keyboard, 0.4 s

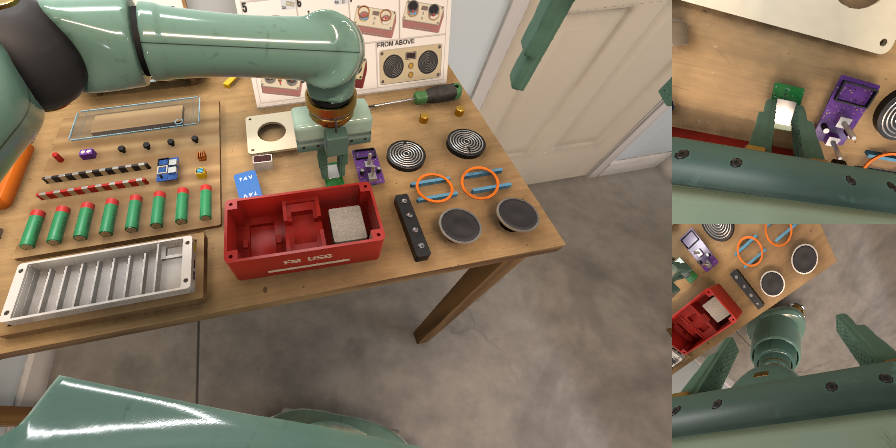R 214 159 237, 0 100 0, 99 0 -17, 110. L -6 422 373, 1 100 0, 98 -1 20, 19. Base. Camera 447, 0 85 53, 100 0 0

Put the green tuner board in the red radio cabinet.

L> r35 x19
